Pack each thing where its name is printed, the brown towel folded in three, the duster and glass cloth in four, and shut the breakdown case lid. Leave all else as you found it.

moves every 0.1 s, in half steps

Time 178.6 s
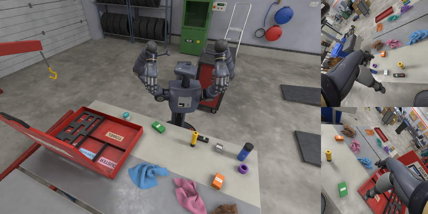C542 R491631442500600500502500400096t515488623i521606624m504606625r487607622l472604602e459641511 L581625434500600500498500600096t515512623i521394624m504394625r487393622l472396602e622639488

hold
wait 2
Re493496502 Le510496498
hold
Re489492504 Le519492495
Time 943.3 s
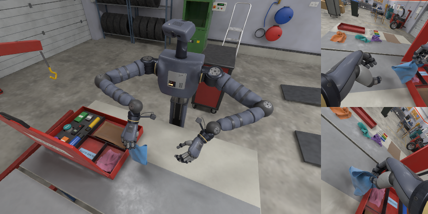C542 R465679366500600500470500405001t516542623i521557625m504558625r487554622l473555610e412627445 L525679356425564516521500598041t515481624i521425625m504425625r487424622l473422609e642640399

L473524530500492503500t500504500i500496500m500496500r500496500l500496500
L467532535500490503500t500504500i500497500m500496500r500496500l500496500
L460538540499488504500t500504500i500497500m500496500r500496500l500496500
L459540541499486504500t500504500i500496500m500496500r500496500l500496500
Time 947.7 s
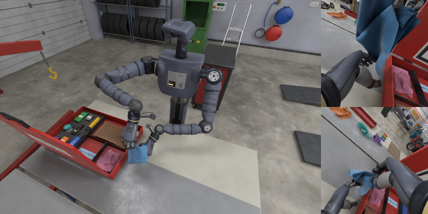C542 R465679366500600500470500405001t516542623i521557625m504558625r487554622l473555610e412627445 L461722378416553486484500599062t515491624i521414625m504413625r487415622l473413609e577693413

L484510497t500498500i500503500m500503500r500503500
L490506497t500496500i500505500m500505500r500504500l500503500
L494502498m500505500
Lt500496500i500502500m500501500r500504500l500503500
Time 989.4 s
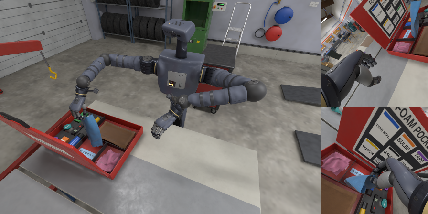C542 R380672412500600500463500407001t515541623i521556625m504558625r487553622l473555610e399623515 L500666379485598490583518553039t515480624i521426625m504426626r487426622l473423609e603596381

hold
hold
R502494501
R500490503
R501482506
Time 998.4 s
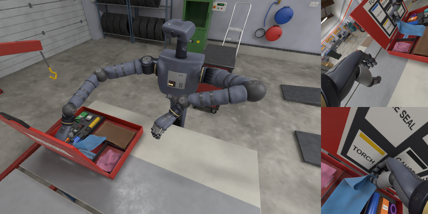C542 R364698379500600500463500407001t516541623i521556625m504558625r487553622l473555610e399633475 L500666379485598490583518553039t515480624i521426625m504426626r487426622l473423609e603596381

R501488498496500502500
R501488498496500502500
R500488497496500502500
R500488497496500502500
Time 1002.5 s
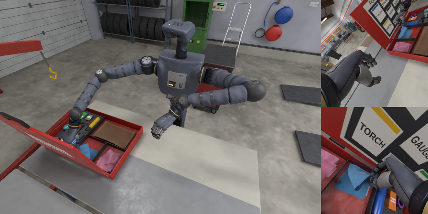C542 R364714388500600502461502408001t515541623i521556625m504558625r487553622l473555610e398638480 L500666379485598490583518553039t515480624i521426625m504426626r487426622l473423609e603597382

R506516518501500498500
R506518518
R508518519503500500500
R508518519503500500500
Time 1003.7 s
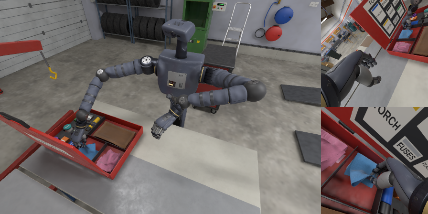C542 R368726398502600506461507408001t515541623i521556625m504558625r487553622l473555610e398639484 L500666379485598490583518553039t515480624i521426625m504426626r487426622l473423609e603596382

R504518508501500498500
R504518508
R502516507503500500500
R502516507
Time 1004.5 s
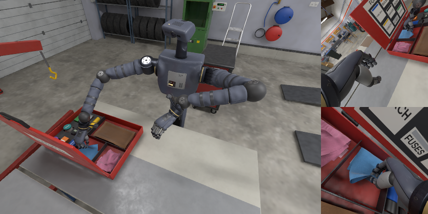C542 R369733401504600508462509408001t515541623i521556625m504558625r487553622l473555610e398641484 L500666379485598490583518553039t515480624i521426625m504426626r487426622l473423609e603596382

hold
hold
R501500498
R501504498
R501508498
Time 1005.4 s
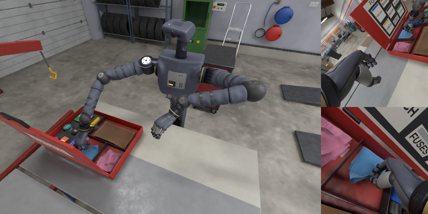C542 R370736400503600509461510408001t515541623i521556625m504558625r487553622l473555610e399643482 L500666379485598490583518553039t515480624i521426625m504426626r487426622l473423609e603596382

R501506498
hold
hold
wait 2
R502502501501500498500
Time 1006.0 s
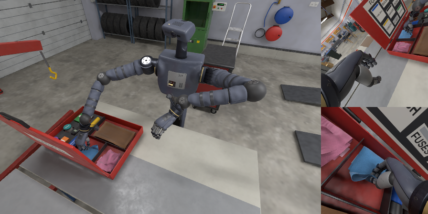C542 R370737400503600509461510408001t515541623i521556625m504558625r487553622l473555610e399644481 L500666379485598490583518553039t515480624i521426625m504426626r487426622l473423609e603596382

R500504503
R499506502
R500506500
R500506500
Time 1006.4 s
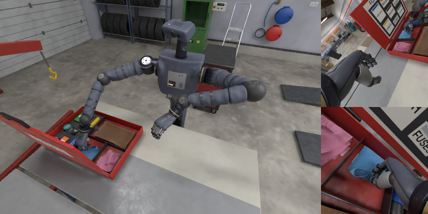C542 R370738400504599510462511408001t515541623i521556625m504558625r487553622l473555610e400644481 L500666379485598490583518553039t515480624i521426625m504426626r487426622l473423609e603596382

R500504500
R500504500
R500504500
R500504500
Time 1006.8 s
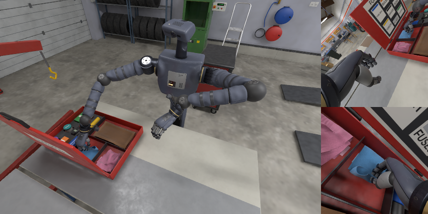C542 R370739400504599510462510408001t516541623i521556625m504558625r487553622l473555610e400645480 L500666379485598490583518553039t515480624i521426625m504426626r487426622l473423609e603596382

R502506501
R502506501
R502506501501500498500
R502508501
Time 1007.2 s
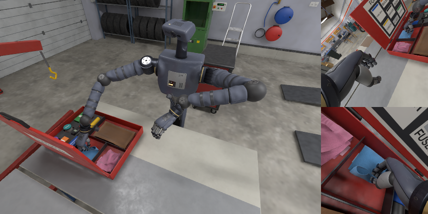C542 R370739400504599510461511408001t516541623i521556625m504558625r487553622l473555610e400645480 L500666379485598490583518553039t515480624i521426625m504426626r487426622l473423609e603596382

R500510503
R500500500500500500500
hold
hold
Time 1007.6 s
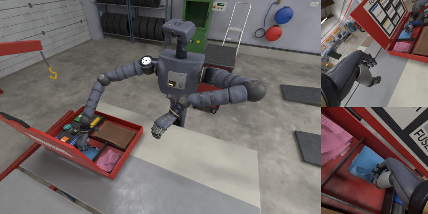C542 R370739400504599510461511408001t516541623i521556625m504558625r487553622l473555610e400645480 L500666379485598490583518553039t515480624i521426625m504426626r487426622l473423609e603597382

hold
hold
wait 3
R500504503
hold
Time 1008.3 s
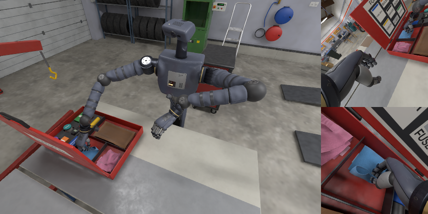C542 R370739400504599510461511408001t516541623i521556625m504558625r487553622l473555610e400645480 L500666379485598490583518553039t515480624i521426625m504426626r487426622l473423609e603596382

R500504503
R502506501
R502506504
R504506508
R504506511
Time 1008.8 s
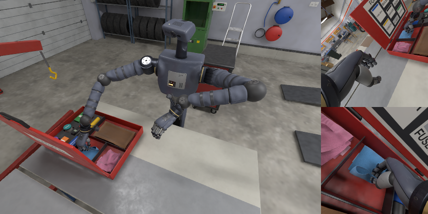C542 R370740400504599509461510408001t515541623i521556625m504558625r487553622l473555610e400645481 L500666379485598490583518553039t515480624i521426625m504426626r487426622l473423609e603596382

R504506514
R504506514
R504506514
R503506513
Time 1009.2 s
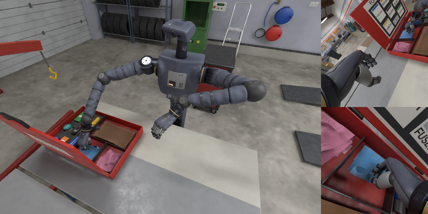C542 R371740403504599509461510408001t515541623i521556625m504558625r487553622l473555610e399644483 L500666379485598490583518553039t515480624i521426625m504426626r487426622l473423609e603597382

R503506513
R504506514
R504506514
R504506514
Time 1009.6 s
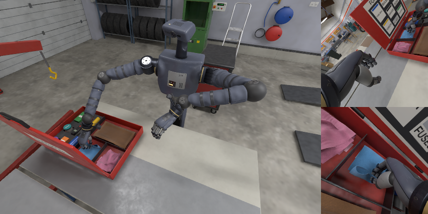C542 R372740405504599509461510408001t515541623i521556625m504558625r487553622l473555610e399644485 L500666379485598490583518553039t515480624i521426625m504426626r487426622l473423609e603597382

R504506514
R504506514
R503506513
R504506511
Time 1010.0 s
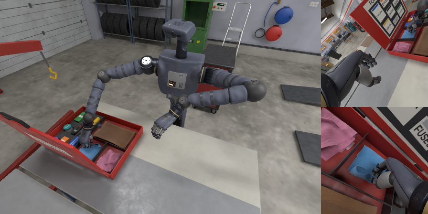C542 R373740407504599509461510408001t515541623i521556625m504558625r487553622l473555610e398643487 L500666379485598490583518553039t515480624i521426625m504426626r487426622l473423609e603596382

R506506512
R504506514
R504506514
R504506511
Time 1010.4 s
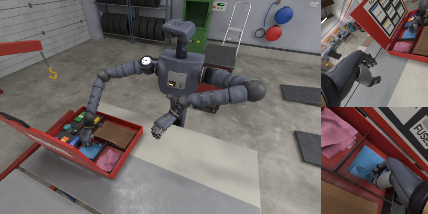C542 R374740409504599509461510408001t515541623i521556625m504558625r487553622l473555610e398642489 L500666379485598490583518553039t515480624i521426625m504426626r487426622l473423609e603596382

hold
hold
R499506504
R499502504
R500498503
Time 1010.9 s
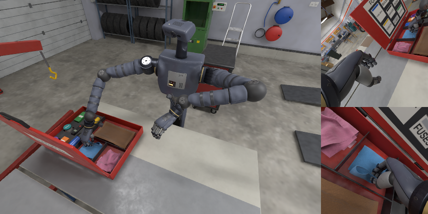C542 R374739410504599510461511408001t515541623i521556625m504558625r487553622l473555610e398642489 L500666379485598490583518553039t515480624i521426625m504426626r487426622l473423609e603596382

R500490500500498500500
R498480496499498502500
R499472494
R499470494497500500500
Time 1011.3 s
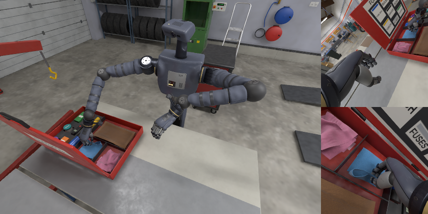C542 R374735409504600509462510408001t515541623i521556625m504558625r487553622l473555610e398640491 L500666379485598490583518553039t515480624i521426625m504426626r487426622l473423609e603596382

R499472494497500500500
R498472493
R496470486499500502500
R494470482
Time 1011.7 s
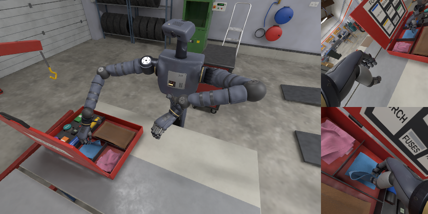C542 R373729407503600508462508408001t515541623i521556625m504558625r487553622l473555610e397638492 L500666379485598490583518553039t515480624i521426625m504426626r487426622l473423609e603596382

R492468478
R490468477
R492468475
R493468477
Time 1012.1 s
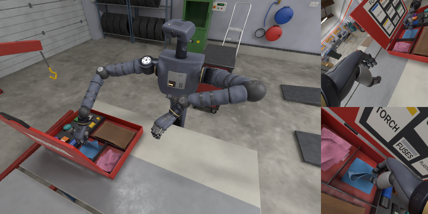C542 R371722402503600508462508408001t515541623i521556625m504558625r487553622l473555610e397637490 L500666379485598490583518553039t515480624i521426625m504426626r487426622l473423609e603596382

R493466477
R492468478
R490470477
R490472474
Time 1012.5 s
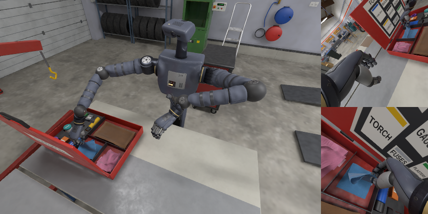C542 R369716397503600508462508408001t516541623i521556625m504558625r487553622l473555610e397636487 L500666379485598490583518553039t515480624i521426625m504426626r487426622l473423609e603596382

R490478474
R490482474
R490484474
R491486472e504496473
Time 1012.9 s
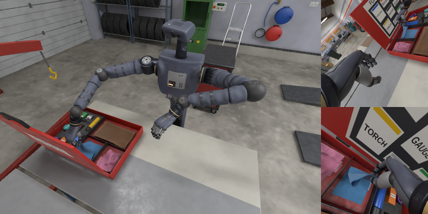C542 R367711391503600508462508408001t516541623i521556625m504558625r487553622l473555610e398637482 L500666379485598490583518553039t515480624i521426625m504426626r487426622l473423609e603596382

R490488474e504496470
R491486472
R492490475
R494494479
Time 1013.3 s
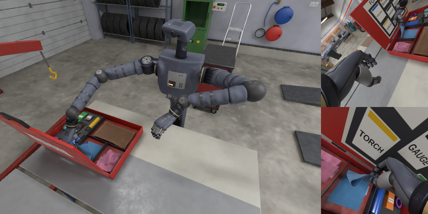C542 R365709385503600508462508408001t516541623i521556625m504558625r487553622l473555610e399636476 L500666378485598490583518553039t515480624i521426625m504426626r487426622l473423609e603596382

R496504486
R498512496
R503518503
R505518507
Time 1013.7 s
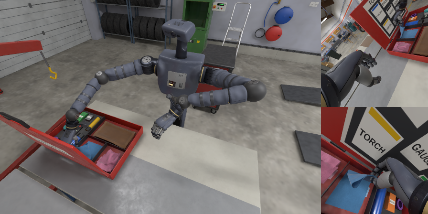C542 R365712384503600508462508408001t516541623i521556625m504558625r487553622l473555610e400638474 L500666379485598490583518553039t515480624i521426625m504426626r487426622l473423609e603596382

R506520512
R506520518
R508518519
R509516520
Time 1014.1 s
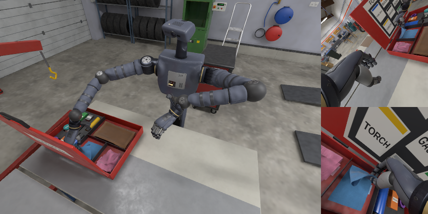C542 R366716388503600508462508408001t516541623i521556625m504558625r487553622l473555610e399639477 L500666379485598490583518553039t515480624i521426625m504426626r487426622l473423609e603596382

R509516520
R511518519
R508518519
R508518519
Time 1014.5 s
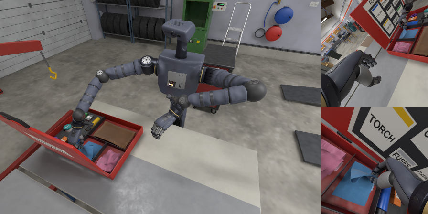C542 R368720392503600508462508408001t516541623i521556625m504558625r487553622l473555610e398639480 L500666379485598490583518553039t515480624i521426625m504426626r487426622l473423609e603596382

R509518520
R508516519
R508516519
R508518519
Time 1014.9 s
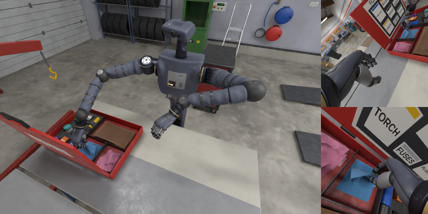C542 R370724396503600508462508408001t516541623i521556625m504558625r487553622l473555610e398640484 L500666379485598490583518553039t515480624i521426625m504426626r487426622l473423609e603596382

R509518518
R509516518
R509518520
R508518519
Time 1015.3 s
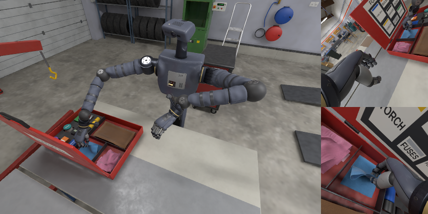C542 R372728400503600508462508408001t516541623i521556625m504558625r487553622l473555610e398640487 L500666379485598490583518553039t515480624i521426625m504426626r487426622l473423609e603596382

R507516516501500498500
R507514513
R506514512504500498500
R506514512
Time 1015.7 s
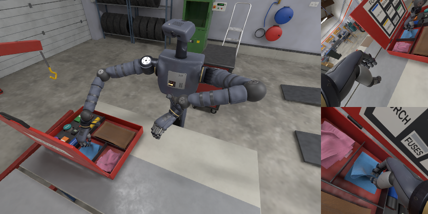C542 R373731403504599510462510408001t516541623i521556625m504558625r487553622l473555610e398641488 L500666379485598490583518553039t515480624i521426625m504426626r487426622l473423609e603596382

R506514512503500500500
R504514514503500500500e498496496
R506516512504500498500e499496494
R507514511e500502500
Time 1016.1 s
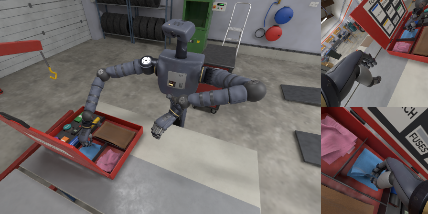C542 R374734406505599512462513408001t516541623i521556625m504558625r487553622l473555610e398640488 L500666379485598490583518553039t515480624i521426625m504426626r487426622l473423609e603597382

R506514512504500498500
R504512511
R504510508
R503506505501500498500
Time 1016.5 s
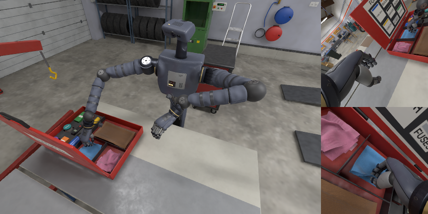C542 R375737408505599513462514408001t516541623i521556625m504558625r487553622l473555610e398641488 L500666379485598490583518553039t515480624i521426625m504426626r487426622l473423609e603597382

R502502504
hold
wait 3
R498498499
R500498497t500505499i499497499
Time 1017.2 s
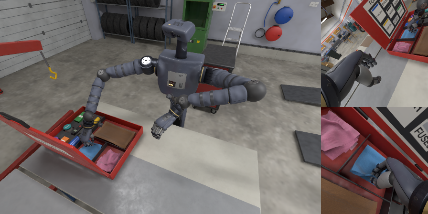C542 R375737408506599514462515409001t516541623i521556625m504558625r487553622l473555610e398641488 L500666379485598490583518553039t515480624i521426625m504426626r487426622l473423609e603597382

R500496497t500501500i500500499m499500500r500503500l500503500
R500494497t500492501i500505500m500505500r500508500l499508500
R498492496t500489501i500506500r501508499l500508500
R498490496t500488501i500508501m500507501r500508500l500507500
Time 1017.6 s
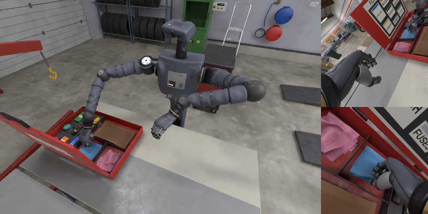C542 R375736408506599514462515409014t515533624i521561625m504562625r488561621l472563610e398641488 L500666379485598490583518553039t515480624i521426625m504426626r487426622l473423609e603597382

R500486497r500506500l501506500
R500482497t500495500i500505500m500504500r500506500l500506500
R500480497
R501478498t500498500m500502500l500503500
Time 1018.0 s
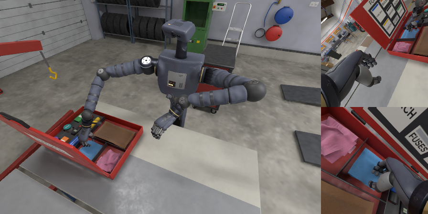C542 R375732407506599514462515409025t515527624i521567625m504567625r488567621l472569610e398640489 L500666379485598490583518553039t515480624i521426625m504426626r487426622l473423609e603597382

R503476497r500501500
R503474497t500499500i500501500m500501500r500501500
R504474498m500501500
R504478498
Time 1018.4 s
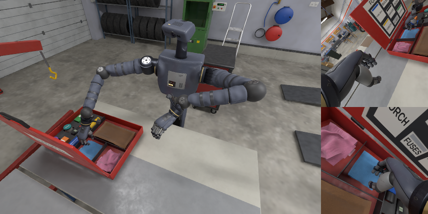C542 R376726406506599514462515409027t515526624i521568625m504568625r488569621l473570610e397638491 L500666379485598490583518553039t515480624i521426625m504426626r487426622l473423609e603597382

R501484498
R501490498
R500494500
hold
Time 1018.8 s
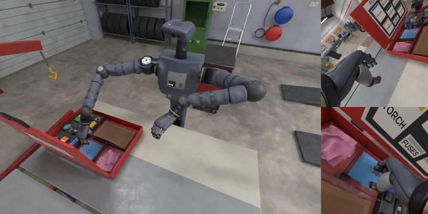C542 R376724406506599514463515408027t515526624i521568625m504568625r488569621l473570610e397637491 L500666379485598490583518553039t515480624i521426625m504426626r487426622l473423609e603597382

hold
hold
R503500500500496500500t500499500r500501500l500501500
R507500498500492500500t500498500i500502500m500502500r500502500l500502500
R513496493498486499500
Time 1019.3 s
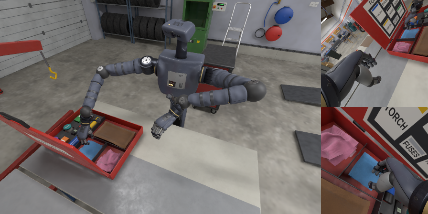C542 R377724406505599514466515407030t515525624i521569625m504569625r488570621l473572610e397637491 L500666379485598490583518553039t515480624i521426625m504426626r487426622l473423609e603597382

R520494491497478500500t500497500i500503500m500503500r500503500l500503500
R525494492497472500500r500502500
R529492490497468497500t500496500i500503500m500503500r500503500l500503500
R530490488497466497500
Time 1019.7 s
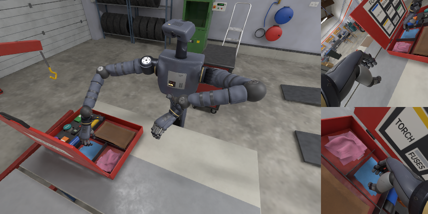C542 R382723404503599513488513402036t515521624i521573625m504572625r488573621l473575610e397637491 L500666379485598490583518553039t515480624i521426625m504426626r487426622l473423609e603597382

R530492488497466497500t500497500i500503500m500503500r500503500l500503500
R530492488497466497500t500498500
R530492488497466497500t500497500i500503500m500503500r500503500l500504500
R530492488496466499500
